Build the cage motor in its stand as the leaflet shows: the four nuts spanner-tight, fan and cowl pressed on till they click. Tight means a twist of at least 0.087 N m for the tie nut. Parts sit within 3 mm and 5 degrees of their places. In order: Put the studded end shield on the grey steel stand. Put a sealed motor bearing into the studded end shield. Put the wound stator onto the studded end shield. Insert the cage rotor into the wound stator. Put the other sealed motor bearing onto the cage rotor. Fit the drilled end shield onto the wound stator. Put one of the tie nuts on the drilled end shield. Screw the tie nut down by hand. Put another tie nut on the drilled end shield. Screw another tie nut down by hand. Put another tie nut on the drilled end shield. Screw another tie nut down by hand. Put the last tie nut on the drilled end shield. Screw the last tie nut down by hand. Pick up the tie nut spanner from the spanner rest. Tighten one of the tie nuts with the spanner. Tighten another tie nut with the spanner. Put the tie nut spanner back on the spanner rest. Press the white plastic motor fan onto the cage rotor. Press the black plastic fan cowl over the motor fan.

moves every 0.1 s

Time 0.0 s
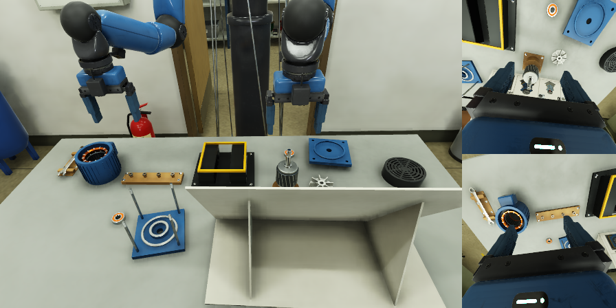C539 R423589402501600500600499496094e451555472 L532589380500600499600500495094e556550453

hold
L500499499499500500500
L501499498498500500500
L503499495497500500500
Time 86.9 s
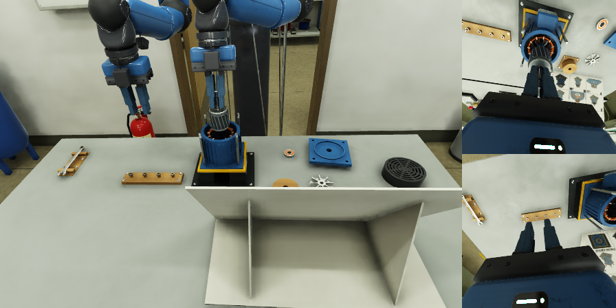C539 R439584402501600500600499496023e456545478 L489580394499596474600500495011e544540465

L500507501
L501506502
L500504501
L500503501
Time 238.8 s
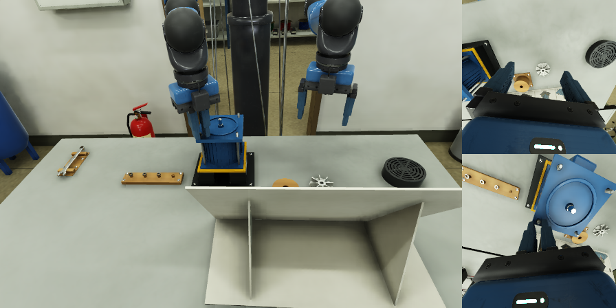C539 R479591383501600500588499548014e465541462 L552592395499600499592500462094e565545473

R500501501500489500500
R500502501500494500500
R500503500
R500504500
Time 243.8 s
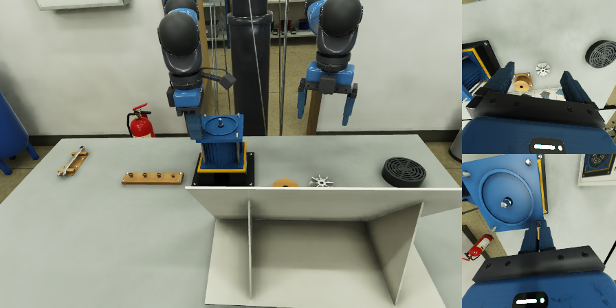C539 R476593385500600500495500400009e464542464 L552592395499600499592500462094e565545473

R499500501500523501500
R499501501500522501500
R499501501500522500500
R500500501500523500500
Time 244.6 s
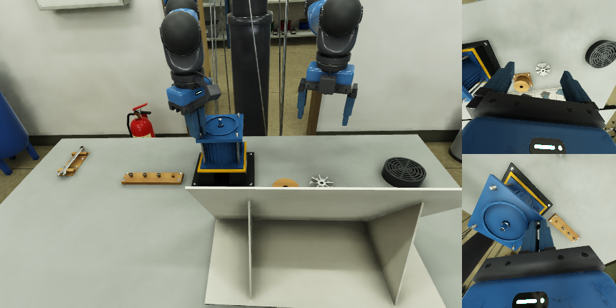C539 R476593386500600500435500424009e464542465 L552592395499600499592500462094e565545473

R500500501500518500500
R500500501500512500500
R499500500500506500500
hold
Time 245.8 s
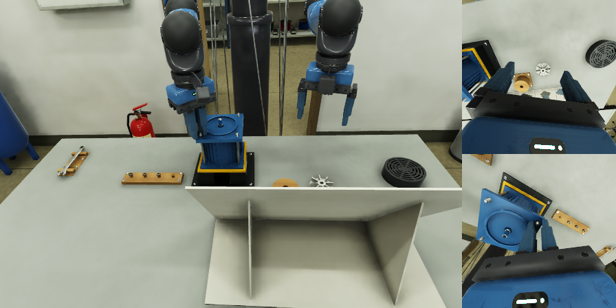C539 R476593387499600499418499442015e464542466 L552592395499600499592500462094e565545473

R501496501500498500500
R500496501500496500500
R499498500500492500500
R498499499500488500500
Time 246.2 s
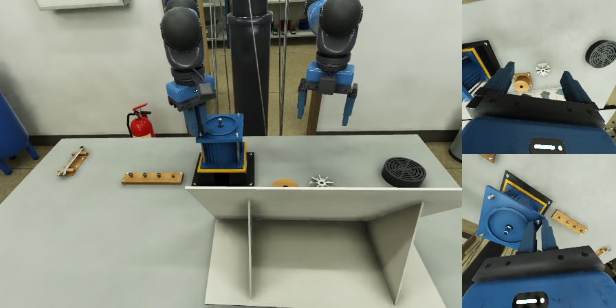C539 R476592387499600499423499437015e464542466 L552592395499600499592500462094e565545473

R499499499500483500500
R499500498500478500500
R500500498500475500500
R500500499500475500500
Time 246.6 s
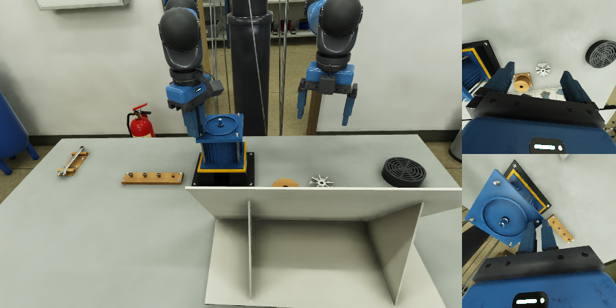C539 R476592386499600499446499416015e464542465 L552592395499600499592500462094e565545473

R500499499500475500500
R499499498500475500500
R499499498500475500500
R500499498500475500500
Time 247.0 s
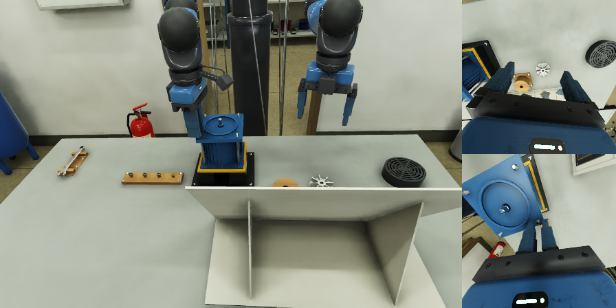C539 R475592385500600499482499402015e464542464 L552592395499600499592500462094e565545473

R500500499500475500500
R500500499500475500500
R501500498500475500500
R501500498500475500500
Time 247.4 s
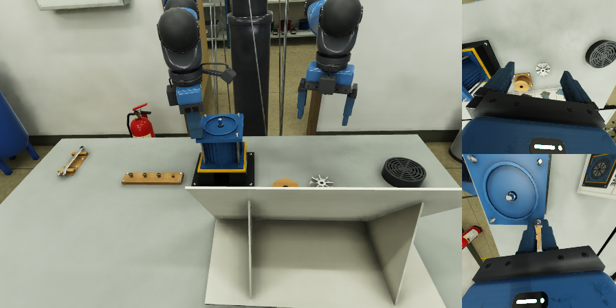C539 R476592385500600499521499402015e464541464 L552592395499600499592500462094e565545473

R500500499500475500500
R500499499500476500500
R501499499500476500500
R502500499500475500500
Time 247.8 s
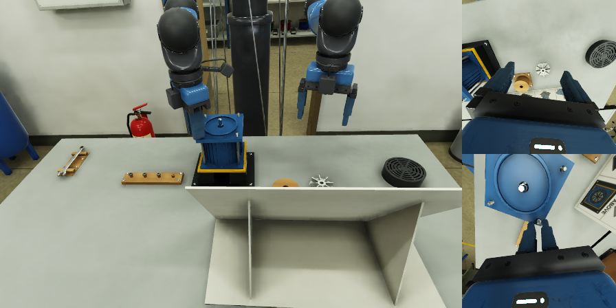C539 R476591384500600499556499417015e464541463 L552592395499600499592500462094e565545473

R502500499500475500500
R501500499500475500500
R501499499500475500500
R501499499500475500500
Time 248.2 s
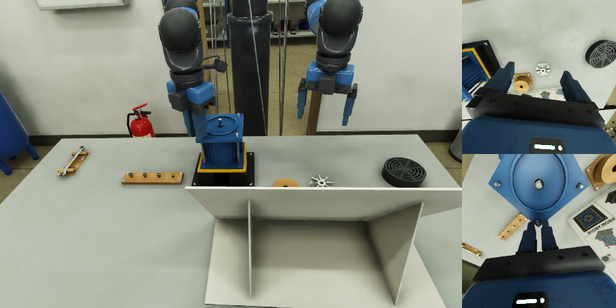C539 R477591383501600499583499444015e464541462 L552592395499600499592500462094e565545473

R501500499500475500500
R501500499500475500500
R502500500500475500500
R502500500500476500500
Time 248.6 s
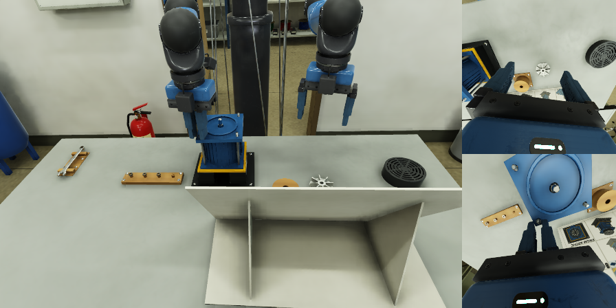C539 R477592383501600500598499480015e464541462 L552592395499600499592500462094e565545473

R502500500500476501500
R502499500500475501500
R502499501500475500500
R502499501500475500500
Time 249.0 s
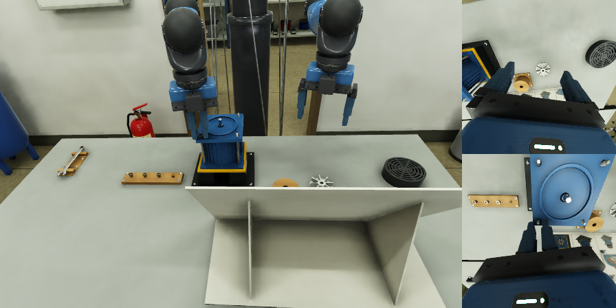C539 R478591383500600500598500518015e465541462 L552592395499600499592500462094e565545473

R502500501500475500500
R501500501500476500500
R501500501500481500500
R501500500500486500500
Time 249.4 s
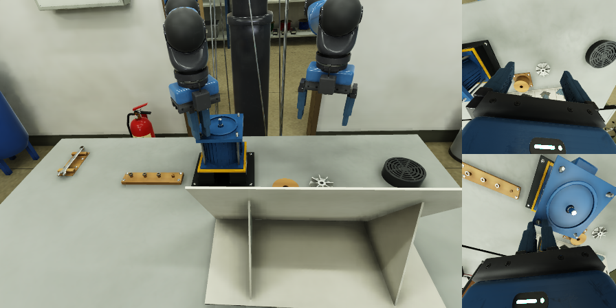C539 R479591384500600500586500551015e465541462 L552592395499600499592500462094e565545473

R500501500500492500500
R500503500500496500500
R500504500
R500503500
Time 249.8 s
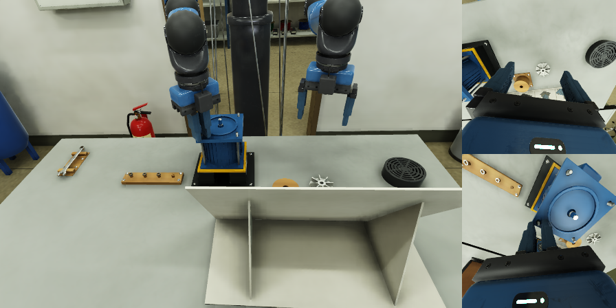C539 R479593384500600500582499558015e465541462 L552592395499600499592500462094e565545473

hold
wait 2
R500500500500500500497
R500500500500500500496
hold
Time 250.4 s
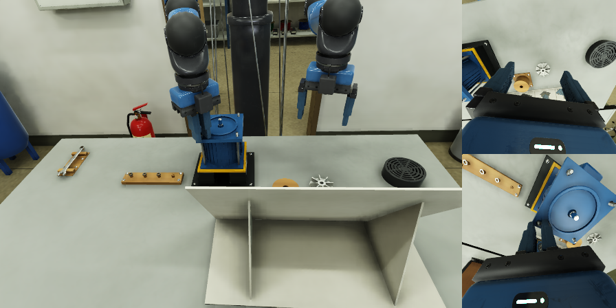C539 R479593383500600500582500558015e465541462 L552592395499600499592500462094e565545473

hold
R499499500500500500497
hold
hold
hold
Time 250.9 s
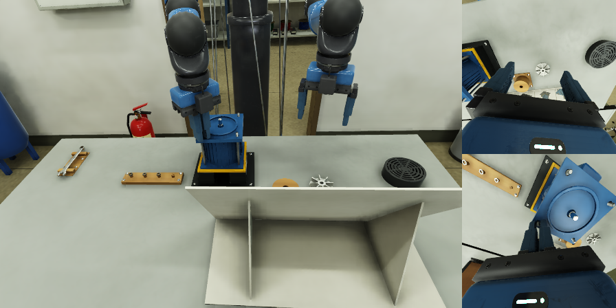C539 R479593384501600501582499558010e465541462 L552592395499600499592500462094e565545473

hold
R499499499500500500496
R499499499500500500509
hold
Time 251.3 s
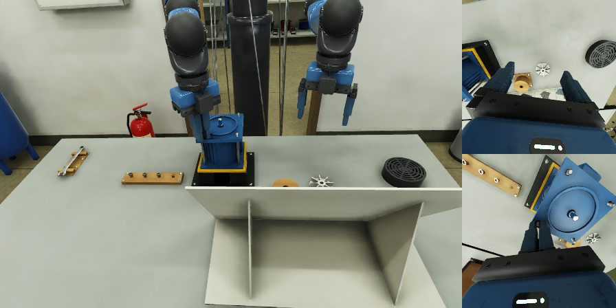C539 R479593384501600501582499558009e465541462 L552592395499600499592500462094e565545473

hold
hold
hold
hold
R498499499500505501500
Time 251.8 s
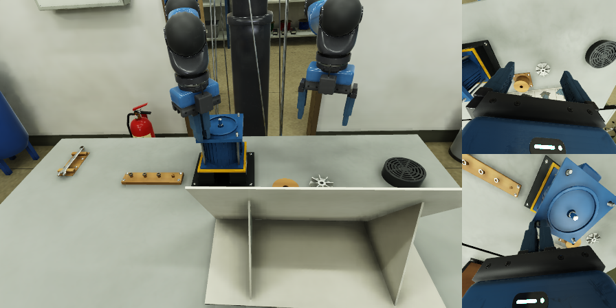C539 R479593384501600501582499557010e465541462 L552592395499600499592500462094e565545473

R498499499500511501500
R498500499499516500500
R498500499499521500500
R498500499500523500500
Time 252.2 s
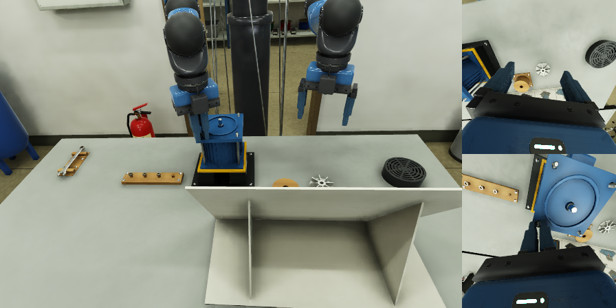C539 R478593383501600500594499533010e465541462 L552592395499600499592500462094e565545473

R498500499500523500500
R498499499500523500500
R498499498500523500500
R498500498500522501509
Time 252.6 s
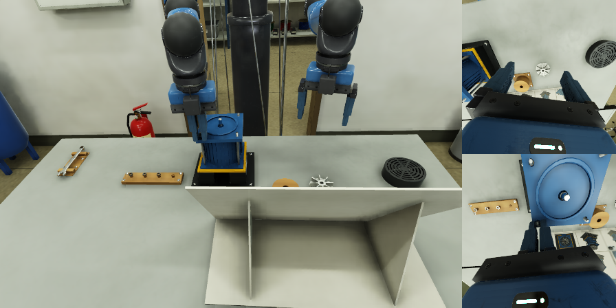C539 R478593383501600501600499499010e465541462 L552592395499600499592500462094e565545473

R498500498500522501500
R498500499499523500500
R498500499499523500500
R498500500500522500509
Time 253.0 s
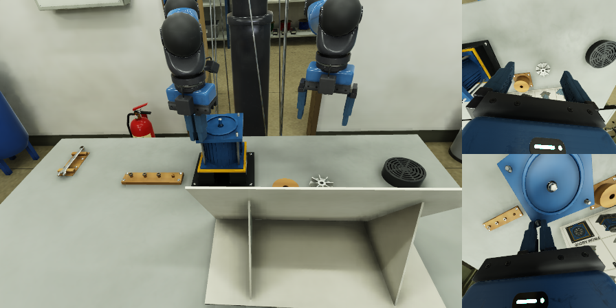C539 R477593383500600500595499469011e464541462 L552592395499600499592500462094e565545473

R498500501500522500500
R498500501500523500509
R499500502500523500500
R499500502500522500500
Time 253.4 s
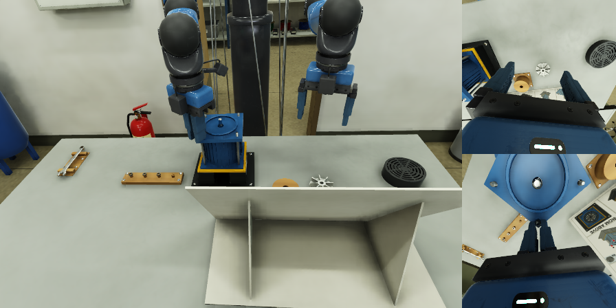C539 R476593383500600500576499435011e464541462 L552592395499600499592500462094e565545473

R499500501500521500500
R500500501500518500500
R500500501500513500500
R500500501500506500500
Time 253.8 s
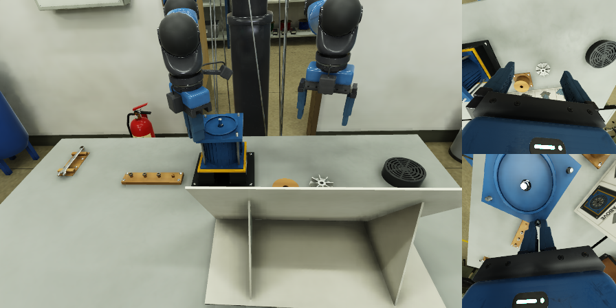C539 R476593384500600500558499418010e464541462 L552592395499600499592500462094e565545473

hold
hold
R501500500500500500514
R501500500500500500512
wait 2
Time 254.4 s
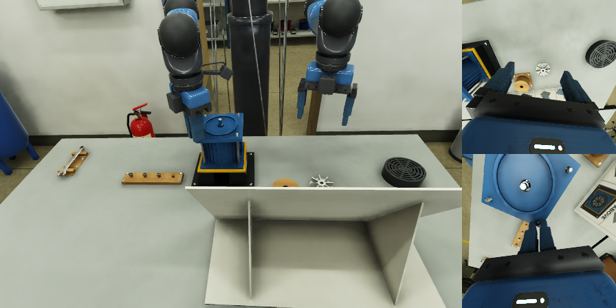C539 R476593384500600500558500418015e464541462 L552592395499600499592500462094e565545473

hold
hold
hold
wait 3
R499499501
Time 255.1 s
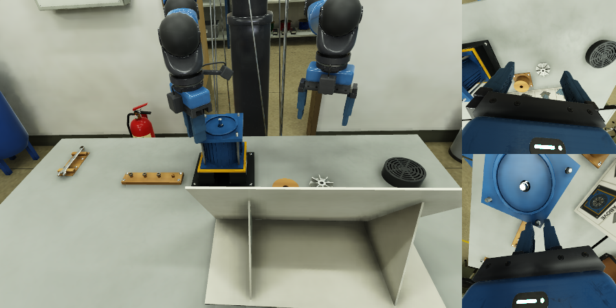C539 R476593384500600500558500418022e464541462 L552592395499600499592500462094e565545473

hold
hold
R500500500
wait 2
R500499500
R500497500
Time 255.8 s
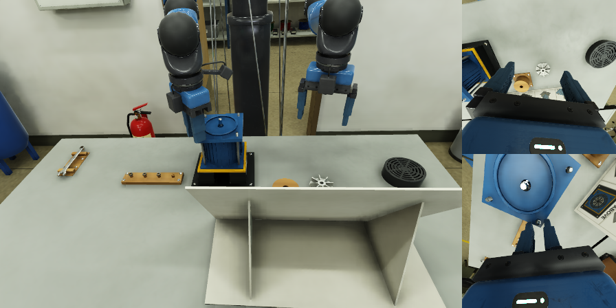C539 R476593384500600500558500418022e464541463 L552592395499600499592500462094e565545473

R500494499
R499492499
R498491500
R498492500
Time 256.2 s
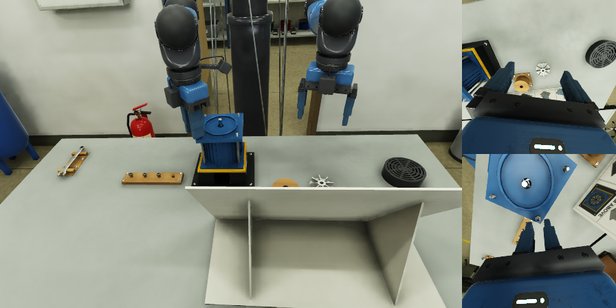C539 R475590383500600500558500418022e464541462 L552592395499600499592500462094e565545473

R499494500
R499497500
hold
R500499500
hold
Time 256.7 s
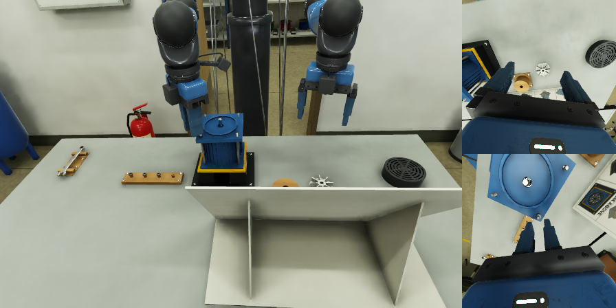C539 R475588383500600500558500418022e464541462 L552592395499600499592500462094e565545473

hold
R499500501500499500500
R497500501500497500500
R493499501500493500500
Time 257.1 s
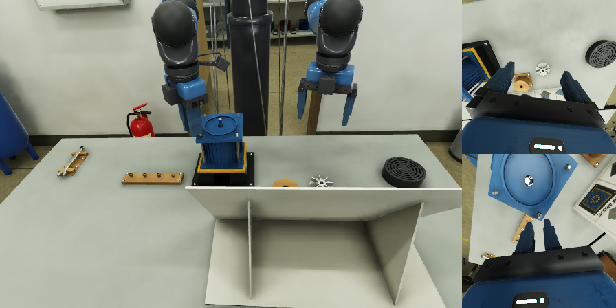C539 R474588384500600500561500421022e464541462 L552592395499600499592500462094e565545473

R490498501500490500500
R487499502500487500500
R485499503500485500500
R484499504500483500500
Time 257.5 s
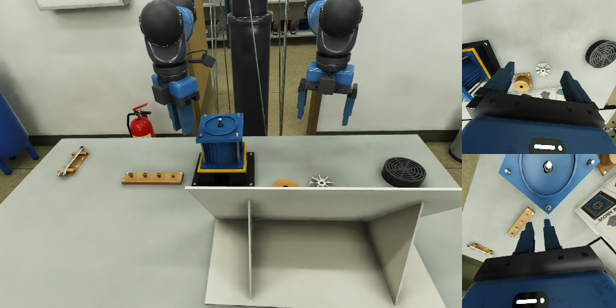C539 R468588384501600500576499435022e462541463 L552592395499600499592500462094e565545473

R483498505500482500500
R483498505500482500500
R484498504500483500500
R483499504500483500500
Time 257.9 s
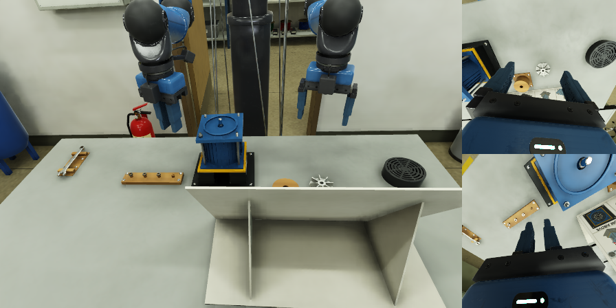C539 R460587386501600500591499458022e460542465 L552592395499600499592500462094e565545473

R482502504500484500500
R482511505500486501500
R482519505500488501500
R482523505500489500500
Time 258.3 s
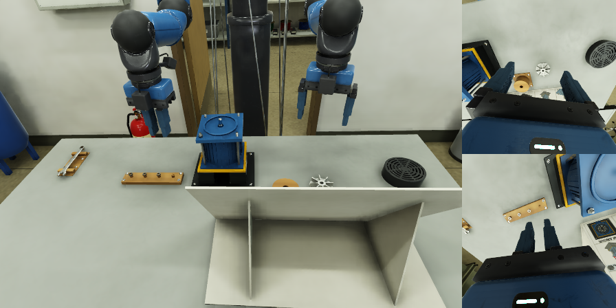C539 R453592388501600500597499476022e458543467 L552592395499600499592500462094e565545473

R482526505500490500500
R484527506500491500500
R487527505500492500500
R491529503500494500500
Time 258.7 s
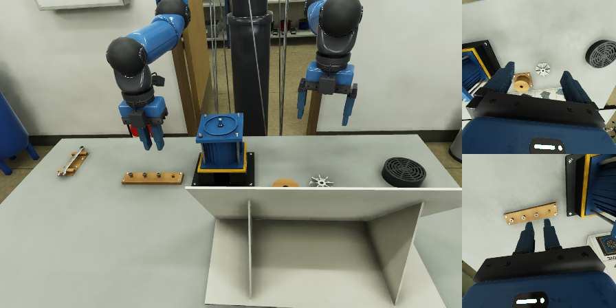C539 R446605390501600500600499491022e456543469 L552592395499600499592500462094e565545473

R493530502499497501500
R497529500499499501500
R499529499
R499525498
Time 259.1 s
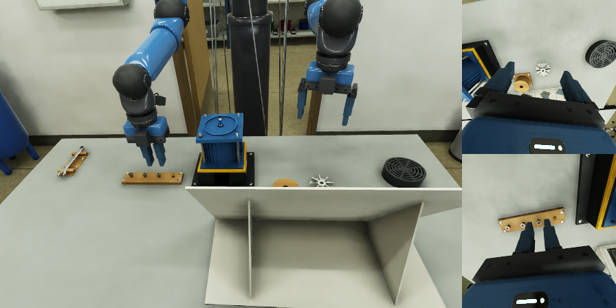C539 R444619390501600500600499493022e456543468 L552592395499600499592500462094e565545473

R499520499500500500500
R500513499
R500508500
R500504501
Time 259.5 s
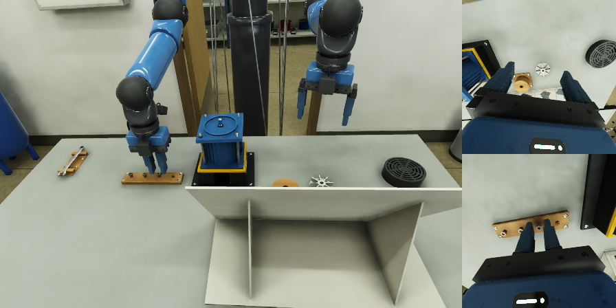C539 R444624390501600500600499493022e455542465 L552592395499600499592500462094e565545473

hold
hold
R500500501
R499501501
R499503500
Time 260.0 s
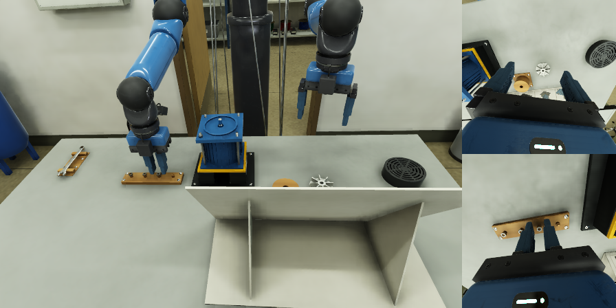C539 R444625390501600500600499493022e455542466 L552592395499600499592500462094e565545473

R499504500
R499504500
R500504500
R500502500
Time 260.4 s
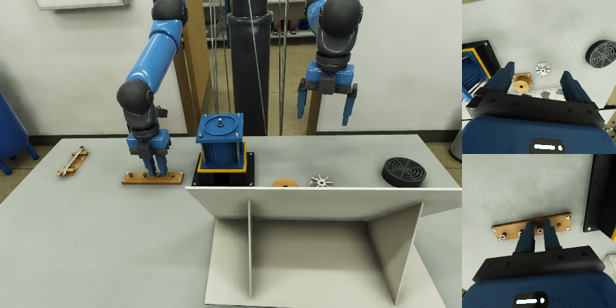C539 R444627390501600500600499493022e455542465 L552592395499600499592500462094e565545473

R500501501
hold
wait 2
R500500500500500500497
R500501501
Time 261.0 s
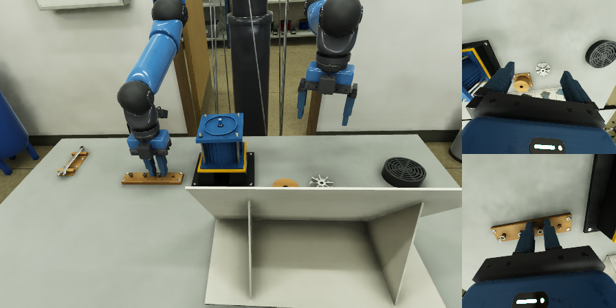C539 R444627390501600500600499493022e455542465 L552592395499600499592500462094e565545473

hold
hold
R500500500500500500497
hold
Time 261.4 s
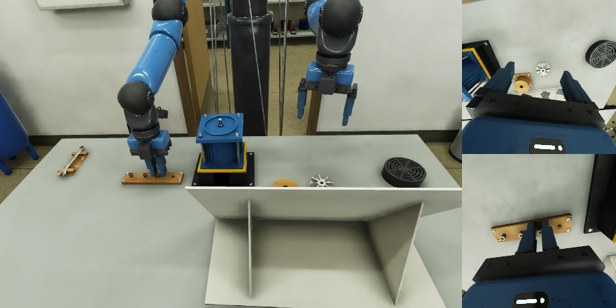C539 R444627391501600500600499493016e455542465 L552592395499600499592500462094e565545473

R501499500500500500497
hold
R500500500500500500497
hold
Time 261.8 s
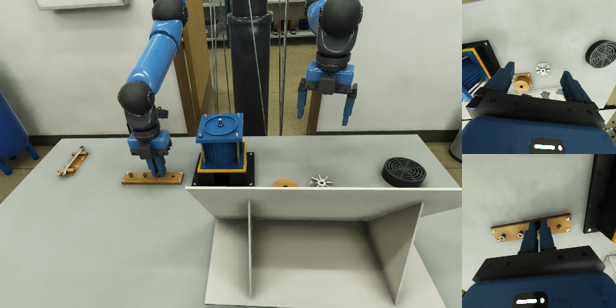C539 R444627391501600500600499493010e455542465 L552592395499600499592500462094e565545473

R500500500500500500497
hold
R500499500
R500497500
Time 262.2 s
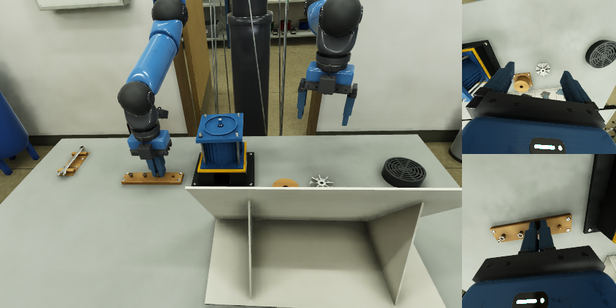C539 R444627390501600500600499493009e455542465 L552592395499600499592500462094e565545473

R500494501
R500489501
R499483501
R499477501
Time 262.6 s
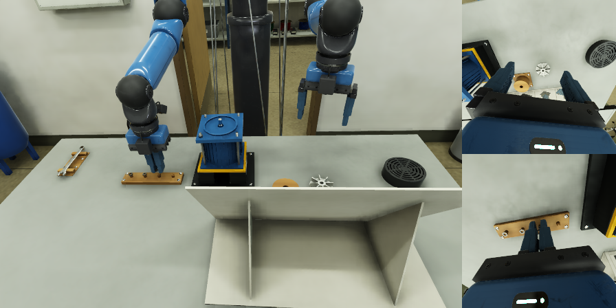C539 R444622391500600500600499493009e455543467 L552592395499600499592500462094e565545473

R500474500500498500500
R502477499500493500500
R503482500500488500500
R504484502500485500500
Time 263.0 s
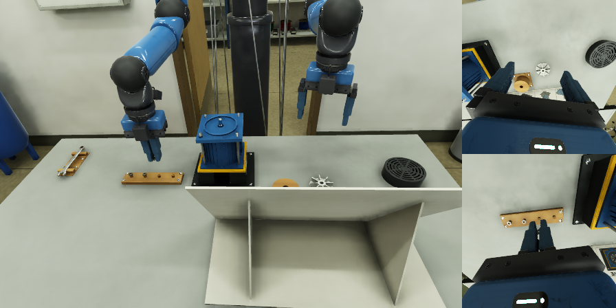C539 R444612391500600500600500503009e456543469 L552592395499600499592500462094e565545473

R505485502500483500500
R506486502501482500500
R505486503501482500500
R505485503500482500500
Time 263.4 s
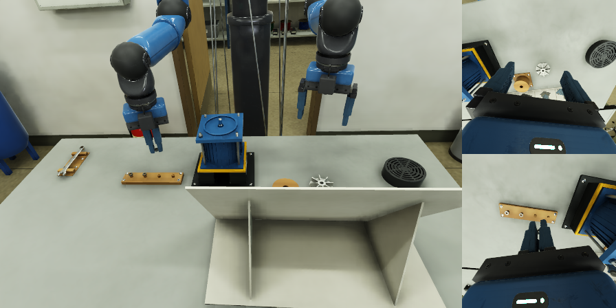C539 R446606392500600500595500530009e457544471 L552592395499600499592500462094e565545473

R505485503500482500500
R505485502500482500500
R506485501500482500500
R506485501500482500500
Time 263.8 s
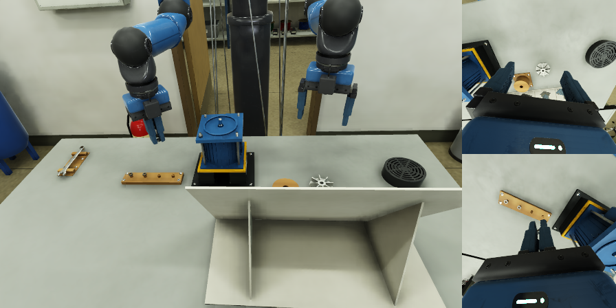C539 R449599393500600500583500555009e457544472 L552592395499600499592500462094e565545473

R506486502501482500500
R505486503501483500500
R504485502500483500500
R505485503500482500500
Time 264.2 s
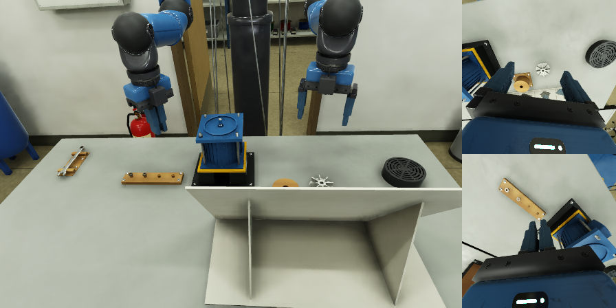C539 R451593394500600500565500576009e458544473 L552592395499600499592500462094e565545473

R506485504500482500500
R506486503500482500500
R506488503500482500500
R509492504500482500500
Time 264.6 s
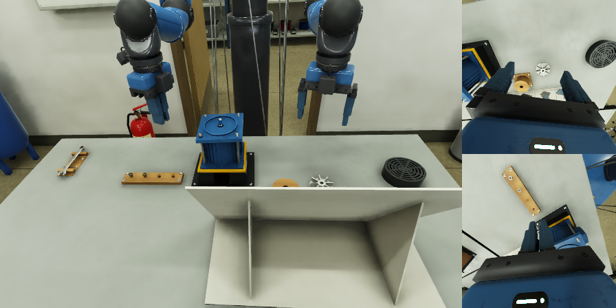C539 R453587395500600500545500589009e458544473 L552592395499600499592500462094e565545473

R512495505500483499500
R514497507501483499500
R515498508501482500500
R515499508500482500500
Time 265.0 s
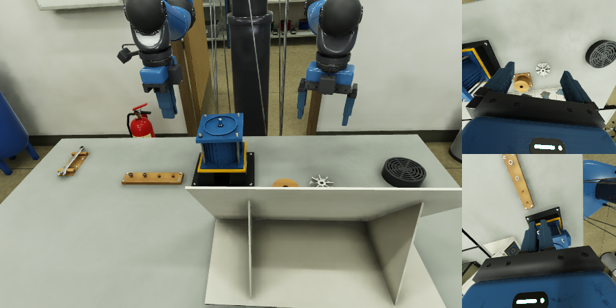C539 R460585398500600501515499599009e459545475 L552592395499600499592500462094e565545473

R515499508500482500500
R515499507500482500500
R514500506500482500500
R514499507500482500500
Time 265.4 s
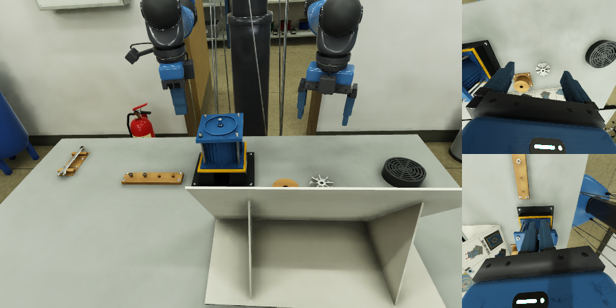C539 R466585401500600501487499599009e461545478 L552592395499600499592500462094e565545473

R515498507500483499500
R515499507500483499500
R515500507500482500500
R514501507500483500500
